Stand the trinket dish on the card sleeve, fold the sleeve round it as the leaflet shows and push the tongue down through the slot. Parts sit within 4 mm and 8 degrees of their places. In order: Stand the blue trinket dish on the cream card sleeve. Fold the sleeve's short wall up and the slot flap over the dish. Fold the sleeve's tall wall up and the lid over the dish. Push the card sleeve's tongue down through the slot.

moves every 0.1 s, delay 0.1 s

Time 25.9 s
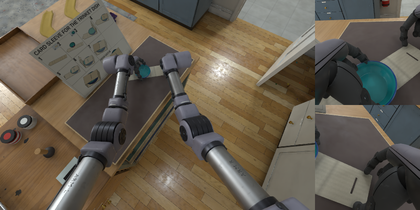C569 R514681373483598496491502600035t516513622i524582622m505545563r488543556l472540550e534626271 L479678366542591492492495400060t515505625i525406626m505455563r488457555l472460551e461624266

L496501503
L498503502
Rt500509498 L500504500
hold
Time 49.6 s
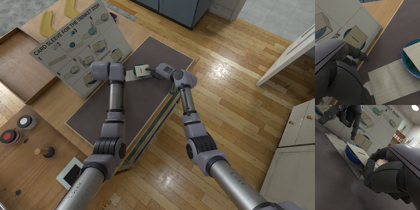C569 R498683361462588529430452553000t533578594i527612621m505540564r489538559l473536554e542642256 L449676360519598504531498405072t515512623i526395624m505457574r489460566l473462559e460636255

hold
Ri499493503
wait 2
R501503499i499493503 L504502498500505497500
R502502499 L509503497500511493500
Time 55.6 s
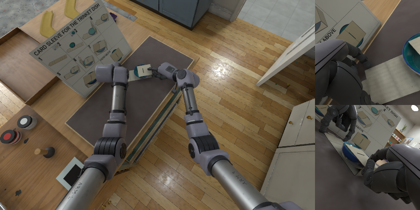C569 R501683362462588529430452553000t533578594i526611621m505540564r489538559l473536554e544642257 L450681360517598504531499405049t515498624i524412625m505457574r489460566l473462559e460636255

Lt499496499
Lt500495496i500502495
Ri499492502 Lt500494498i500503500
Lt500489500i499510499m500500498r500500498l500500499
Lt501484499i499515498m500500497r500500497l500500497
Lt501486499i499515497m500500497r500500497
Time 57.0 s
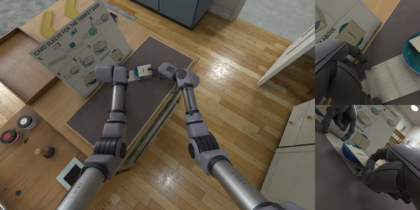C569 R501683362462588529430452553000t533578594i526610621m505540564r489538559l473536554e544642257 L450681360517599503531498405035t516488622i524419623m505456566r489460558l473461553e460636255

L505484501499500505500
L507483501499500505500t500490498m500499499r500499499l500499499
L508484501499500505500
L508486501499501504500
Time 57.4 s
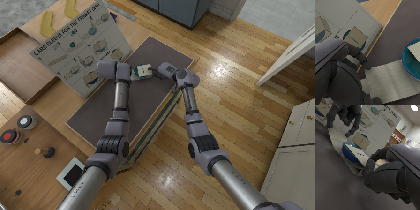C569 R501683362462588529430452553000t533578594i526610621m505540564r489538559l473536554e544642257 L451675360510599502531499405035t515487622i524419623m505456564r488459557l472461552e464634256

L508488501500501504500t501490498m500499499r500499499
L507491501500500504500
Ri500493503 L505495501500500503500
hold
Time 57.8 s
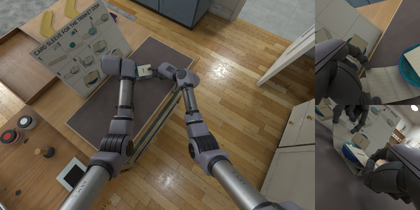C569 R501683362462588529430452553000t533578594i526610621m505540564r489538559l473536554e544642257 L454670360505600501531499405035t515487622i524418623m505455563r488457556l472460551e467632257

R500504499i500493503
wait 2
Lt501495499i500506499
Ri500494502 Lt501500500i500499500
Lt500501501i500499501
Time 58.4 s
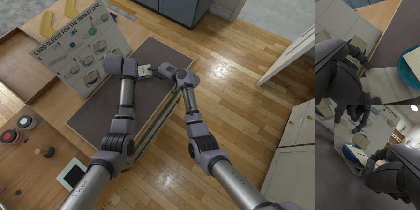C569 R501683362462588529430452553000t533578594i526610622m505540564r489538559l473536554e544642257 L455669361503600501531499405035t515487622i524418623m505455562r488457555l472460551e468632258

Li500499502
Lt499505502i500495503m500501503r500501503l500501502
Ri500493502 Lt500508501i501493502m500501506r500502506l500501504
Lt500509501i501494501r500503507l501502505
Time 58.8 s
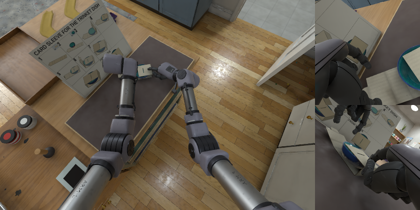C569 R501683362462588529430452553000t533578594i527611621m505540564r489538559l473536554e544642257 L454669361503600501531500405040t515490624i524414626m505455564r488458557l472461552e468632257

Li500496500m500500506r500501506l500501505
Lt500504501m500500506r500500504l500501504
Lt500502500i500498500m500501505r500500503
L496499499500501500500
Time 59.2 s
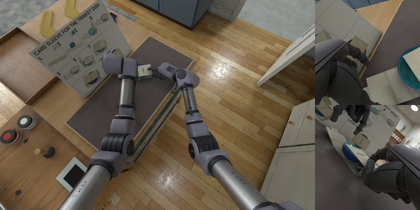C569 R501683362462588529430452553000t533578594i526610621m505540564r489538559l473536554e544642257 L455669361503600501531500405051t515498625i524409626m505456572r489460564l473462558e468632257

L490497498501504500500t500501500l500500501
Ri499493503 L487497498503508500500
L489500498505512500500
L492502499505512500500
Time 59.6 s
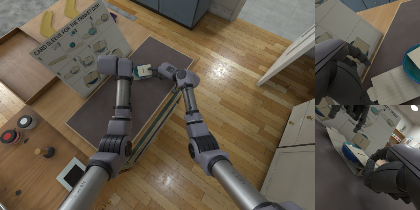C569 R501683362462588529430452553000t533578594i526610621m505540564r489538559l473536554e544642257 L451668361504600504524503403052t515499624i525408626m505457574r489460566l473462560e466633256

hold
hold
Ri500494502
hold
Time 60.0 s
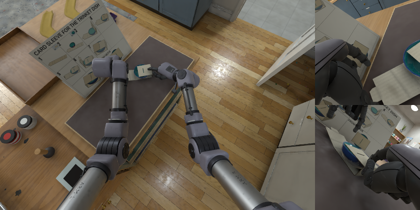C569 R501683362462588529430452553000t533578594i526611622m505540564r489538559l473536554e544642257 L449669361504600507515506401052t515499625i525408626m505457574r489460566l473462560e463636255

Lt500501500i500499500
L498501500501505500500t501497500i500503500
Ri500493502 L496502500504511500500t501494495i500506495
L494504500506516500500t500490490i499510490
L494504500507518499500t500490486i499510486
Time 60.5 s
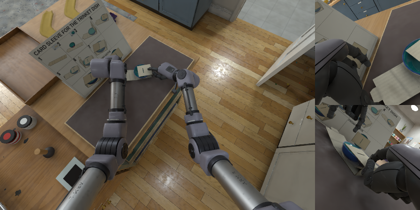C569 R501683362462588529430452553000t533578594i527611621m505540564r489538559l473536554e544642257 L449669361504600509508508401047t515496624i524412625m505457574r489460566l473462560e461636254

Ri500493502 L493504500507518499500t500490488i500509488
L493504500507518499500t500490493i499509493
L494505500507518500500t500489497i499509498
L493504501507518500500t500493499i499510500
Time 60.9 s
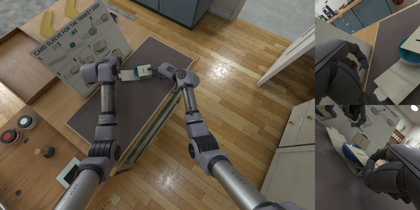C569 R501683362462588529430452553000t533578594i526610621m505540564r489538559l473536554e544642257 L446671362509598518480519404025t515481609i523426609m505457574r489460566l473462560e452639252

Ri500492502 L493505501507518499500i499505500
L494505501507517499500i499505500
L496508500506516499500
Ri500493503 L498512499506515498500t500499500
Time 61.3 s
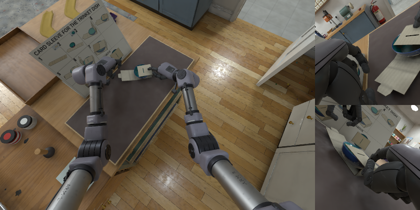C569 R501683362462588529430452553000t533578594i526610621m505540564r489538559l473536554e544642257 L444672362513596524460527413016t516476608i523434610m505457574r489460566l473462560e445639253

L500517499506513497500t500497500
L502520500506511496500t500496500
L503516500504508497500t500500499i500501500
L501508500t500497499i499505498m500500499r500500499l500500499
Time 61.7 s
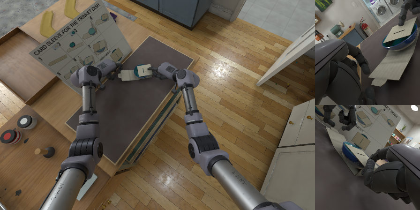C569 R501683362462588529430452553000t533578594i526610621m505540564r489538559l473536554e544642257 L445679363521593529445536425012t516473608i522436610m505457574r489460566l473462560e438637254

Ri499492503 Lt500498500i500500499m500500501r500500501l500501500
Lt500497500i500502499m500499500r500499500l500500499
Lt500500501i500497501m500500501r500500501l500500501
hold
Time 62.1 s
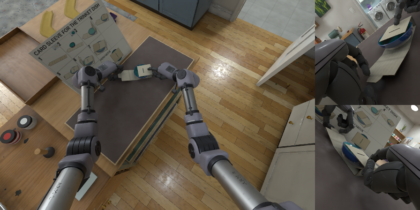C569 R501683362462588529430452553000t533578594i526610621m505540564r489538559l473536554e544642257 L445681363523593529443537427009t516471608i522438609m505456574r489460566l473463559e437636255

L501501499
L504502499
L508503499499499500500
L510503501498496502500
L508503502495494504500
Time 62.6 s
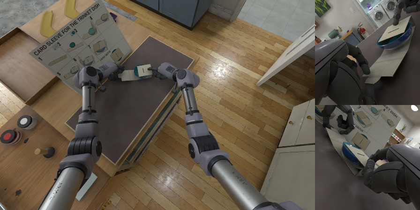C569 R501683362462588529430452553000t533578594i526610622m505540564r489538559l473536554e544642257 L446681363523593529443537427010t516471609i522436609m505457574r489460566l473462560e439636255

L505503502492492508500
L501503503489491511500
L500503503488491512500
Ri499492502 L500502503488491513500t500499499
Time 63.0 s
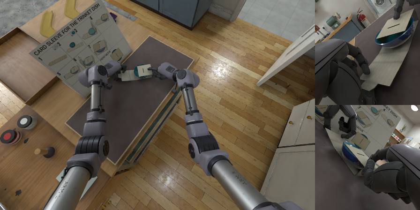C569 R501683362462588529430452553000t533578594i526610621m505540564r489538559l473536554e544642257 L448683363511597521448524418011t515472609i522436609m505457574r489460566l473462560e446636256

L500503502489492513500t500498499i500500501
L500504501489493513500
L499504500488494512500
L500503500489493511500
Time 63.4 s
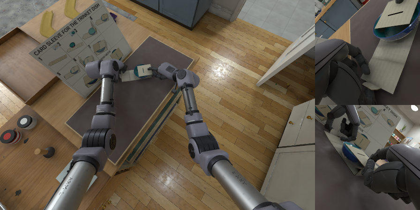C569 R501683362462588529430452553000t533578594i526610621m505540564r489538559l473536554e544642257 L447684364493600505456502410010t515472609i522437609m505457574r489460566l473462560e452630262

L501502499490489508500t501498499i500499501
L502502497491486505500
L501502496492484503500i500497502
L501502496494482502500
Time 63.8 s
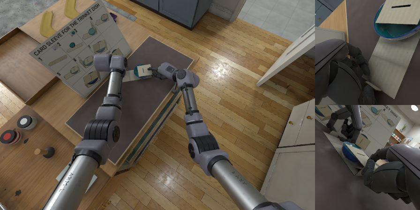C569 R501683362462588529430452553000t533578594i526610621m505540564r489538559l473536554e544642257 L447684364483598490470485406008t515471608i522438608m505457574r489460566l473462560e457623267

L502503496495482501500
L502503496497482500500i500497502
L502504497499482498500t500501501i500496503
L503504497501481497500
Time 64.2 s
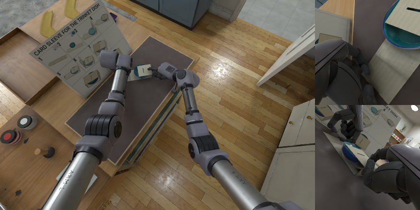C569 R501683362462588529430452553000t533578594i526610621m505540564r489538559l473536554e544642257 L448683363486597479494478403008t516470608i522437609m505457574r489460566l473462560e459619270

L503504496504482497500
L503504496507483497500
L503506496510485497500i500495502
L503506497511488497500
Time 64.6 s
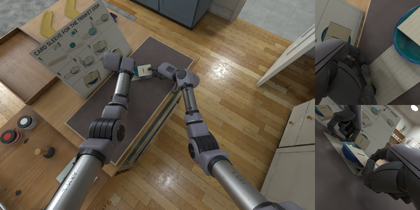C569 R501683362462588529430452553000t533578594i526610621m505540564r489538559l473536554e544642257 L449683362495598483518484403009t515470608i522437610m505457574r489460566l473462560e461623267

Ri500493503 L502505497507493498500t501501500
hold
hold
hold
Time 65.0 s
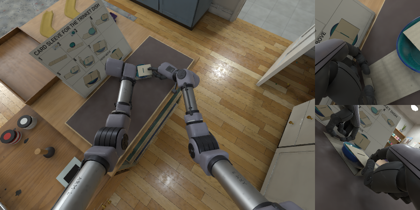C569 R501683362462588529430452553000t533578594i526610622m505540564r489538559l473536554e544642257 L450684362499600493529494404010t516471608i522436610m505457574r489460566l473462560e463629262

L500497498t500503501i500494502
L499490499500502500500t500507501i501489502
L498487501502507499500t500511501i501488500
L499489502504512499500t500510500i501492498
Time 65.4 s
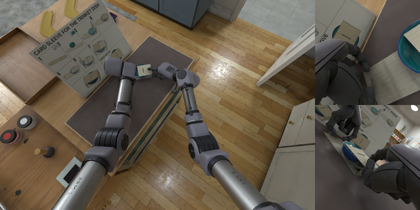C569 R501683362462588529430452553000t533578594i526610621m505540564r489538559l473536554e544642257 L450681362499600493527494404018t516475609i523428612m505457574r489460566l473462560e463629261

L500492502505516499500t500509502i501494501
L501493502505518499500i500497502
L500493502505519499500
L500494502506519498500
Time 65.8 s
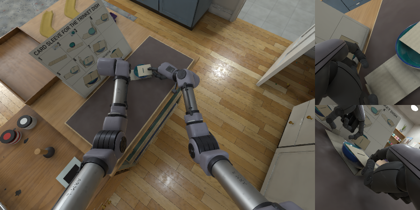C569 R501683362462588529430452553000t533578594i526610621m505540564r489538559l473536554e544642257 L450678364499600500504500400032t516486611i524420612m505457574r489460566l473462560e461631260

L500495501506518498500
L500495502506518498500
L499497501506519498500
Ri500492502 L497499500506519497500
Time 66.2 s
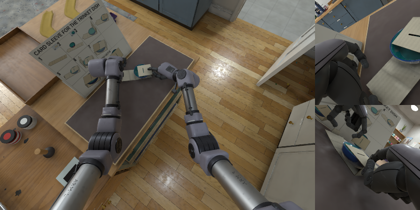C569 R501683362462588529430452553000t533578594i526610621m505540564r489538559l473536554e544642257 L450676365502600509478509403033t516486611i524420612m505457574r489460566l473462560e457633259

L497501498506518497500
L497502498507518497500
L499506498506518497500
L501510498505518496500
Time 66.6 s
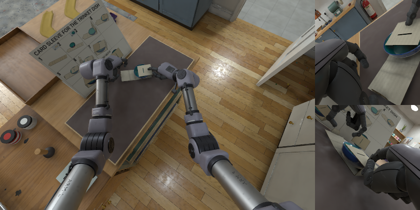C569 R501683362462588529430452553000t533578594i526610621m505540564r489538559l473536554e544642257 L449676365509598517454519413033t516486611i524420612m505457574r489460566l473462560e450634258

L503512499505518496500
L503513498505516496500
L503509498503511497500
hold
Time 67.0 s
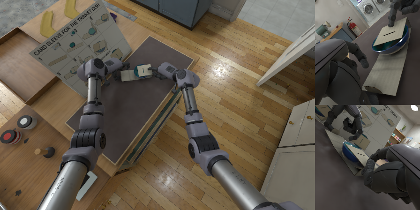C569 R501683362462588529430452553000t533578594i526610621m505540564r489538559l473536554e544642257 L451681365518596520436527428033t516486611i524420612m505457574r489460566l473462560e443631261

hold
hold
L504502501499500501500
L507502502499501501500
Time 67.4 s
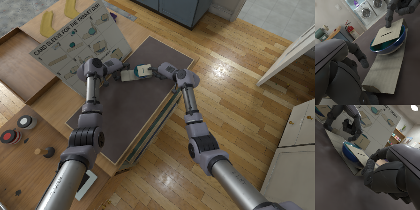C569 R501683362462588529430452553000t533578594i526610621m505540564r489538559l473536554e544642257 L451681365519596520435527430033t516486611i524420612m505457574r489460566l473462560e442630262

L507499502
L504495500501500499500
L504491500502500498500
Ri500493503 L507489499502500498500t500499500
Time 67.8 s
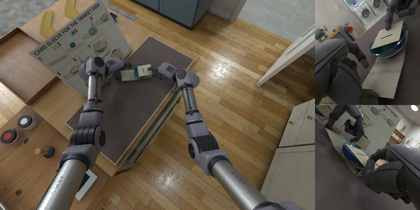C569 R501683362462588529430452553000t533578594i526610621m505540564r489538559l473536554e544642257 L453680365519596520434528430034t515487611i524420612m505457574r489460566l473462560e443629263

L510484500503500497500
L513480500504500496500
L516477502504500496500
L519479504504500496500
